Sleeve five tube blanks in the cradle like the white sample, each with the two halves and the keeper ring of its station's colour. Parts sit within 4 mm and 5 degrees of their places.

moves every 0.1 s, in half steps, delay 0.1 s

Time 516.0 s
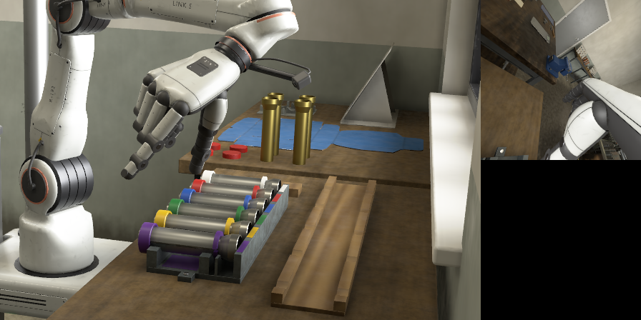C513 R472578554465593513442489419098t521485675i522645677m509562605r486557594l470556584e425522634

hold
hold
hold
hold
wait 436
done
